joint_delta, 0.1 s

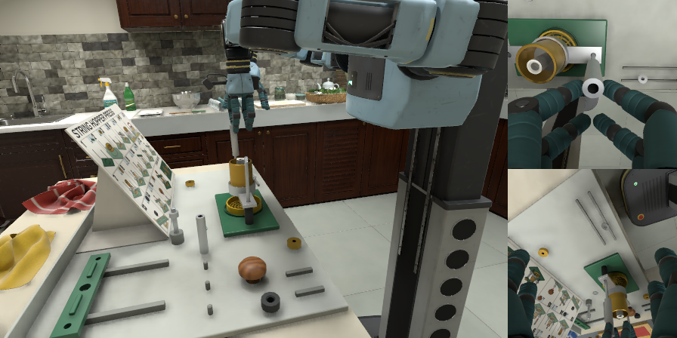R joints 89 89 -76 126 -75 88 60, 379 -295 249, 9 24 -97, -94 35 0, 112, tips 18 -66 131, 19 66 131, -19 66 131, -19 -66 131. L joints 98 2 -90 87 -82 90 5, 397 -84 223, 0 0 -100, 16 -99 0, 12, tips 18 15 131, 19 -14 131, -19 -9 129, -19 9 128. Torso joints 759. Base. Camera 398 680 377, -3 -94 -34, -100 5 -4

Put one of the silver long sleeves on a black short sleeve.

R500499500500500500500500t500500500i500500500m500500500r500500500 L494500493502493493501488t500495498i500507497m500500500r500500500 B500500500
